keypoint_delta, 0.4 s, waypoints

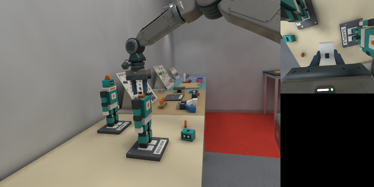R -13 149 822, 1 100 1, -87 0 49, 43. Base. Camera 321, -2 17 99, 100 9 0

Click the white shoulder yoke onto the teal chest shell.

R504409391494500510507500489
